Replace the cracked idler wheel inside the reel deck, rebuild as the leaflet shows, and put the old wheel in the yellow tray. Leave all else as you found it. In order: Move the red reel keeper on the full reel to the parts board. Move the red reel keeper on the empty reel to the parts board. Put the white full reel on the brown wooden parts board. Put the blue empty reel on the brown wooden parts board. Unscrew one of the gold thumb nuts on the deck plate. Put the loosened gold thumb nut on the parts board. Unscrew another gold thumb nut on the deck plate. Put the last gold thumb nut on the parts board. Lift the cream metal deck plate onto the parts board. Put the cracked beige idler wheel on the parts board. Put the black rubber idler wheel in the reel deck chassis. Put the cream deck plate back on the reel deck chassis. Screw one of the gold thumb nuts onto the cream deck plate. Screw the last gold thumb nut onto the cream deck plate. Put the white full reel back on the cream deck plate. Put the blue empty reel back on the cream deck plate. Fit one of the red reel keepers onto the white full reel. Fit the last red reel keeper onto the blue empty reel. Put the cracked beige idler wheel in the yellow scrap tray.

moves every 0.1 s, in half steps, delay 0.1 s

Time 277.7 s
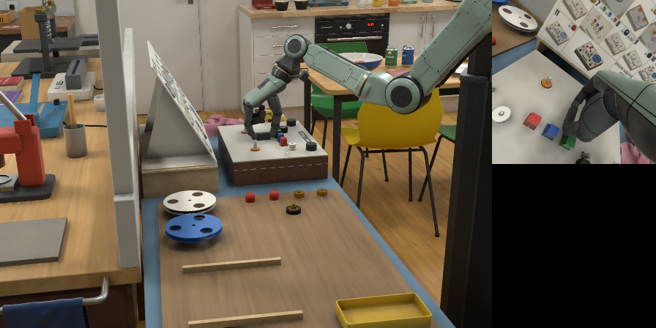C520 R510642704505600501402505483019t520529648i520583649m508552583r487549574e605605667

Rt500504499i500496499m500500501r500500501
R500498500t500500499i500499500m500500503r500500502
Rt500500499i500501500m500500502
R500498500t500501500
Rt500501501
Ri500499500
Rt500501500
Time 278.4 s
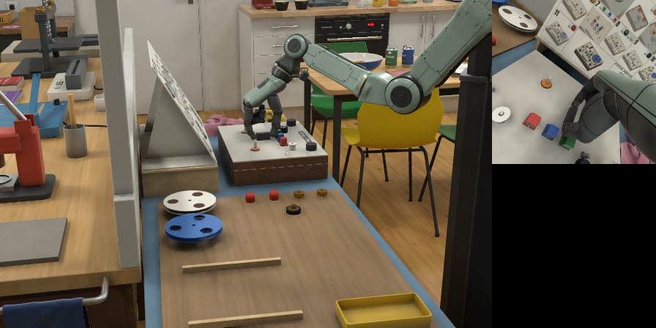C520 R510642704505600501402506483022t520527649i520585650m508552584r487549575e605605667

hold
Rt499503499m500500505r500499505
Rt500510498i501493499m500500503r500500503
R500502500t500515497i501487497m500501498r500501498
R500502500t501517497i502485497m500500496r500500496
R500502500m500500496r500500497
Rm500500496r500500497
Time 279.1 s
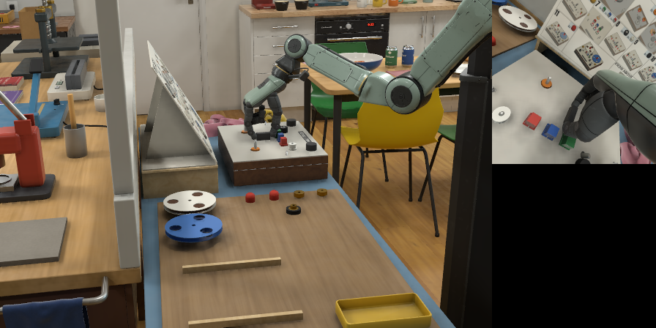C520 R510642704505600501402505483019t520529648i520583649m508552584r487549574e605605667

R500504500t501520495i502483496m500500496r500501497
Rt502523494i503479494m500500496r500501497
Rt502527492i504476493m500500496r500501497
Rt503530491i505472491m500501497r500501497
Rt503533489i505469490
